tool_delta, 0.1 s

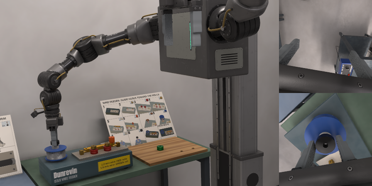R -414 490 1656, 0 100 0, -12 0 99, 46. L 93 32 859, 0 100 0, 41 0 -91, 110. Base. Camera 1417, -1 17 99, 100 5 0

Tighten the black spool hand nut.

R500501499500500442500 L500500500 B500500500
